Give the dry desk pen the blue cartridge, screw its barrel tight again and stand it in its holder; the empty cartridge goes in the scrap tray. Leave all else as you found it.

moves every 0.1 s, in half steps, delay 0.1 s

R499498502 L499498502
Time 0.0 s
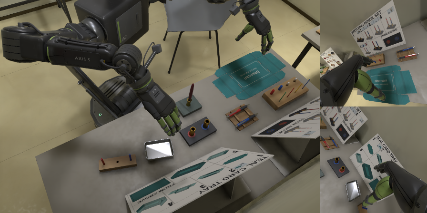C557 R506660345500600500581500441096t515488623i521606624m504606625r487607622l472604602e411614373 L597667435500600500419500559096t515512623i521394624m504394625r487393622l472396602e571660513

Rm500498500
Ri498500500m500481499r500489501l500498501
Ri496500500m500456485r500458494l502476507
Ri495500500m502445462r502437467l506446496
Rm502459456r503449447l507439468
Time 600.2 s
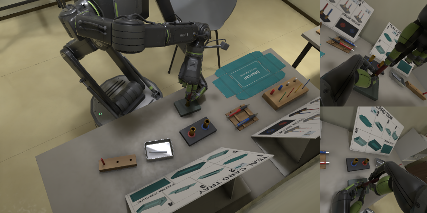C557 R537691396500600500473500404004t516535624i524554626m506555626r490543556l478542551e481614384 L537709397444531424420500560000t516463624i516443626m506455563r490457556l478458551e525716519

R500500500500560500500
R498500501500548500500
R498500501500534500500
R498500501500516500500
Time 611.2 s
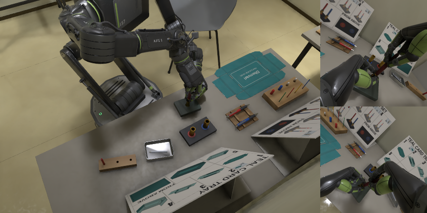C557 R537691395500600500566500425002t515537624i523550624m506559626r490543556l478542551e464610372 L537708396444531424420500560000t516463624i516443626m507455563r490457556l478459551e525716519

R499500504501560502500t498510497m499490495
R499500502500558500500e542500534
R499500502500558500500
R499498502500558500500e537518523
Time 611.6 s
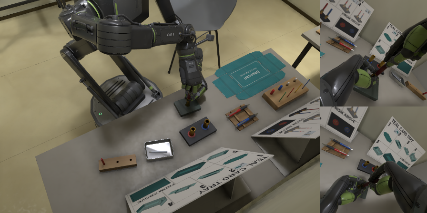C557 R537691396500600500527500404002t515537624i523550624m506558625r490543556l478542551e473610379 L537709397444531424420500560000t516464624i517444626m507455563r490457556l478459551e525716519

R499498502500558500500
R500500500500558500500
R501500502500558500500
R499500502501558502500
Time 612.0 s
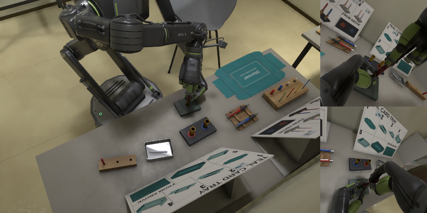C557 R537691396501600500482500402002t515537624i523550624m506558625r490543556l478542551e481614384 L537709397444531424420500560000t515464624i517444626m507455563r490457556l478459551e525716519

R498500501501558502500
R498500501500550500500
R498498501500540500500
R499498502500524500500
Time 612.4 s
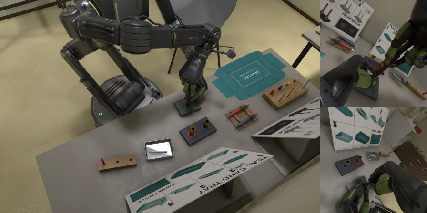C557 R537691396500600500443500418002t515537624i523550624m506558625r490543556l478542551e486619387 L537709397444531424420500559000t515464624i517444626m507455563r490457556l478459551e525716519

R498500501500510500500i500501500
hold
R498498501
hold
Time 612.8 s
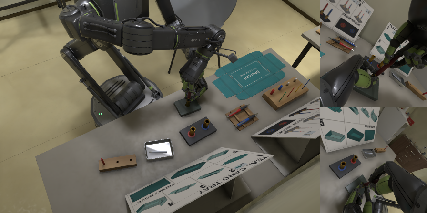C557 R537691396500600500434500425002t515537624i523551624m506558625r490543556l478542551e487620388 L537708397444531424420500559000t515464624i517444626m507455563r490457556l478459551e525716519

Rt499505498m500495498 Lt501494498i501507497
Rt500499500m500499500 Lt500499500i500499500
Rt500498500i500502500m500502500 Lt500502500i500498500
Rt500496500i500505500m500504500 Lt500504500i500496500
Rt500491500i501513501m500510500r500499502l500499501 Lt500505500i499494500m500500502r500501502l500501501
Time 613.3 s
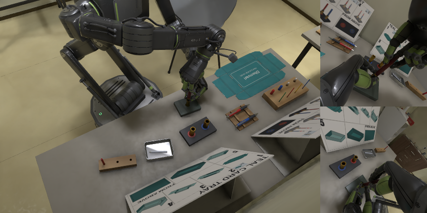C557 R537691396500600500434500425005t515535624i523551624m506559626r490543556l478542551e487620388 L538708397444531424420500559002t515466624i517442626m507455563r490457556l478459551e525716519

Rt500491500i501513501m500509500r500498504l501498505 Li499494499m500503504r500500504l501503503
Rt500495501m500504500r500499503l500499503 Lt500501500i499497500m500501507r500501504l500502505
Rt500499500i500504500r500499506l501498505 Lt500499500i499500500m500500504r500503504l500501503
Ri500502500r500499505l500499504 Lm500500503r500503504l500500502
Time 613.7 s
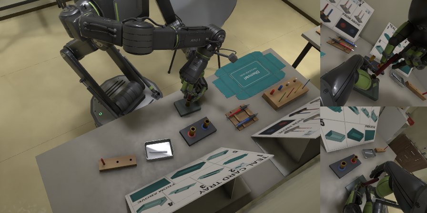C557 R537691396500600500434500425025t515526624i524565625m506568625r490541560l478540555e488620388 L538708397444531424420500559008t515470624i516437625m507457567r490458560l479461554e525716519

Rm501499500r500499505 Lm500500502r500501505l501500502
R498498501499490498500l500500502e498490501
R498498501499474498500 Lm499500502r500500502
R498498499500454500500 Lm499500502r500500501l500500502
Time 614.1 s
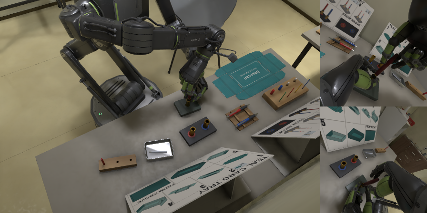C557 R537691396500600500436500423024t515527624i524567625m506567625r490540565l478539559e487619388 L538708397444531424420500559007t515469624i515437626m507457570r490460565l479461557e525716519

R498500499500434500500 Lm500500502
R498498501500420500500e467476476 Lm500500502
R496496501500418500500 Lm500500502l500500501
R496498501500418500500 Lm500499502
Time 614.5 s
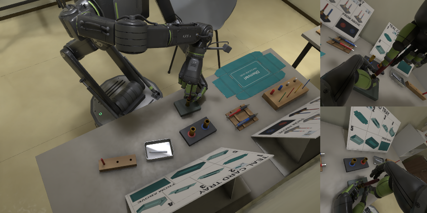C557 R537691396500600501478501402024t515527624i524567625m507567625r490540566l478539559e482615384 L538709397444531424420500560007t515469624i515437626m506457573r490460566l479461559e525716519

R498498501500418500500e451486464
R498498501500418500500
R498496501499418498500
R498496501501418498500e435502458
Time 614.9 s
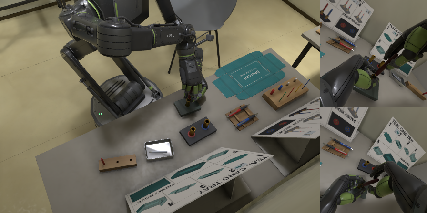C557 R537691396499600500540500408024t515527624i524567625m507567625r490540566l478539559e471612376 L538708397444531424420500559007t515469624i515437626m506456574r490460566l479461559e525716519

R498496501502420499500
R498498501500420500500
R498498501500418500500e442516468
R500498500500420500500
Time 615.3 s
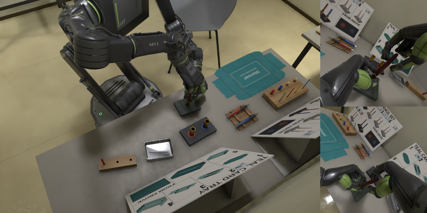C557 R537691396499600500586500449024t515527624i524567625m507567625r490540566l478539559e457614367 L537708397444531424420500559007t515469624i515437626m506456575r490460566l479461559e525716519

R500498500502428499500
R500500500502432499500
R500498500502436499500
R500496500499438498500
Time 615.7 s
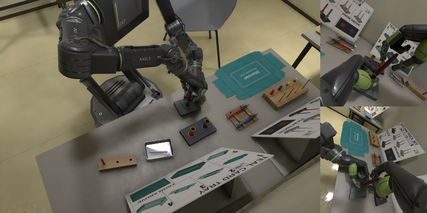C557 R536691396499600500600501504024t515527624i524567625m507567625r490540566l478539559e448617363 L537708397444531424420500559007t515469624i515437626m506456575r490460566l479461559e525716519

R500498500499438498500
R500498500500434500500
R499498502500430500500
R499498502500424500500
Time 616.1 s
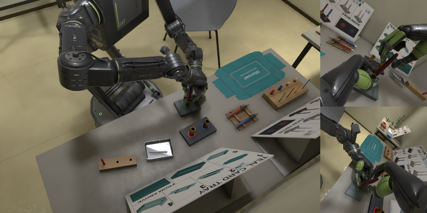C557 R537691395500600500587500550024t515527624i524567625m507567625r490540566l478539559e447626360 L537708397444531424420500559007t515469624i515437626m506456575r490460566l479461559e525716519

R499498502500420500500
R499498502500416500500e556530516
R499498502500416500500 Le502500499
R501498502498416499500
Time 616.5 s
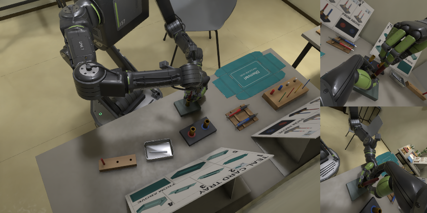C557 R536690395499600500544500590024t515527624i524567625m507567625r490540566l478539559e456636361 L537708397444531424420500559007t515469624i515437626m506456575r490460566l479461559e525715519

R499500502498418501500e573510538
R499496502498418501500
R499498502498418501500
R499500502498416501500e568498552
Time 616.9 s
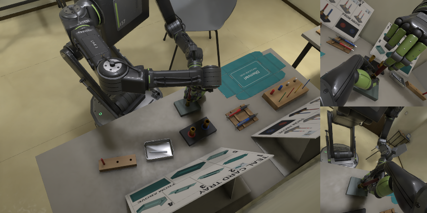C557 R537690395500600500482500598024t515527624i524567625m507567625r490540566l478539559e471639368 L538708397444531424420500559007t515469624i515437626m506456575r490460566l479461559e525716519

R500498500498420501500 Le500500500
R500498500498436501500
R496500501498454501500e529494530
R498496501498474499500
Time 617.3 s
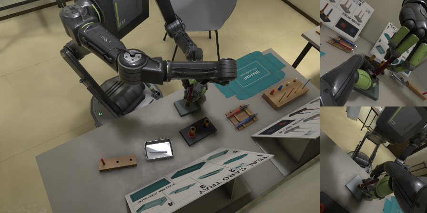C557 R537691396500600501431499573024t515527624i524567625m507567625r490540566l478539559e483640378 L538709397444531424420500559007t515469624i515437626m506456575r490460566l479461559e525716519

R498498501
hold
hold
Rt500504500i500496500m500495500 Lt500495500i501506500
hold
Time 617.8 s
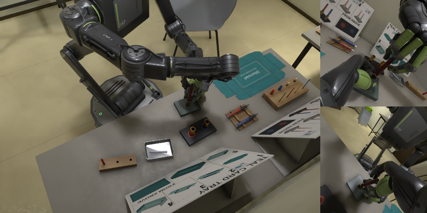C557 R537690396500600500424500564024t515527624i524567625m507567625r490540566l478539559e485638380 L538708397444531424420500559007t515469624i515437626m506456575r490460566l479461559e525717519

Ri500495500m500494500 Lt500495500i501507500
Rt500503500i500495500m500494500 Li501506500
Rt500503500i500495500m500494500 Lt501495499i501506498m500500499
Rt500503500i500495500m500494500 Lt501490496i502511495m500500497r500500497l501499498
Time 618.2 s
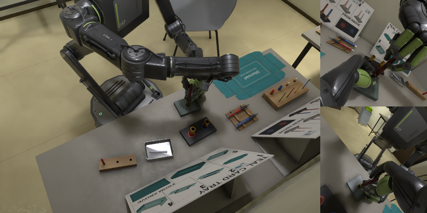C557 R537690396500600500424500565014t515531624i524561625m507560626r490540566l478539559e485638380 L538708397444531424420500559001t515465625i516443627m506456575r490460566l479461559e525717519

Rt500503500i500495500m500494499 Lt501486495i502514494
Rt500504500i500495500m500499499 Lt501488495m500500497r500500497l501500497
Rt500499500i499494500 Lt501489496m500500497r500500497l500500498
Rt500503499i499499499m499497499 Lm500500497r500500497l500500498
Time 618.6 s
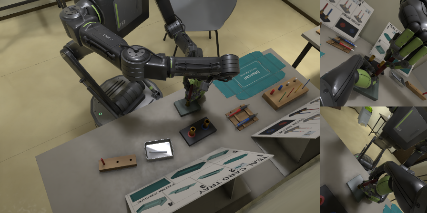C557 R537690396500600500424500565007t515533625i524556626m507555626r490540566l478539559e485638380 L537709397444531424420500560000t515463624i516443626m506456572r490460563l479461557e525717519

Rt501507498i499497498m499494498r500500499l501500499 Lm500500497r500500497l500500498
Rt501511497m499494498r500500497l501500497
Ri499497499 Lm500500497r500499497l500499498
Ri499496499r500500497
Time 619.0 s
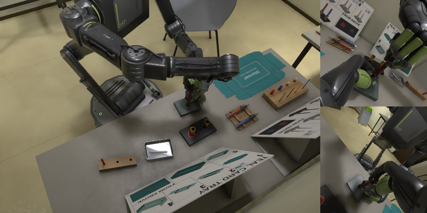C557 R537690396500600500424500565005t515534624i524555625m506554625r490540564l479539558e485638380 L537708397444531424420500559000t515464624i516444626m507456568r490460560l479461555e525717519

Rm500495498r500500497l500500498 Lm500500497r500499498l500499498
Rl500500498
Rr500500497l500501498 Lm500500497r500499498l500499498
R498498501500502500500r500500497l500501498
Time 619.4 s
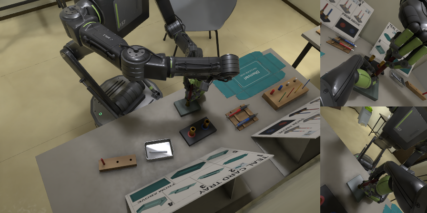C557 R537690396500600500424500565005t515535624i524555625m506554625r490540561l479539555e485638380 L537708397444531424420500559000t515464624i516444626m507456565r490459558l479459552e525717519

R498498501500508500500
R498498501500516500500r500501498l500501498 Lm500499499r499498499
R499498502498524501500
R498498501498532501500
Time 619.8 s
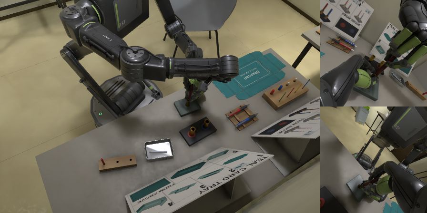C557 R537690396500600500428500569005t515534624i524555625m506554625r490540558l479540553e484638379 L537709397444531424420500559000t515464624i516443626m507456563r490458556l478458551e525717519

R500498500500536500500r499501499l500501499
R500498500502536499500
R498498501499536498500t501510497r499501499
R496498501499536498500t501508498r500502499e471496477
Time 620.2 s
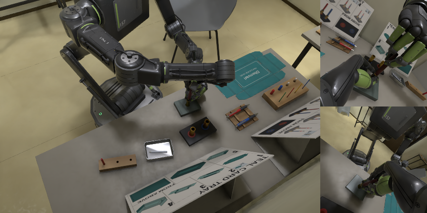C557 R537690395500600500448500585005t515534624i524555625m506554625r490541557l478542551e480639375 L537708397444531424420500559000t515463624i516443626m507455562r490457556l478458551e525717519

R497496503500536500500t501509497 Le501494502
R497496503500536500500t501510497i499495498e473498478
R499498502500536500500t501512496m500493497
R498504501500534500500i498494498
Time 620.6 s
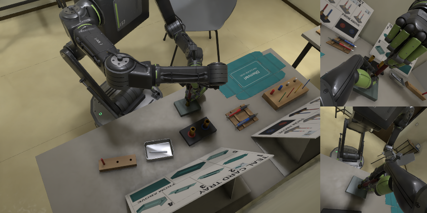C557 R537690396500600500474501596005t515535624i524555625m506554625r490543556l478542551e473638370 L537708397444531423420501559000t515464624i516444626m507455562r490457556l478458551e525716519

R500496500499534498500
R498496501500536500500
R498498501500536500500
R498498501500534500500e469492484
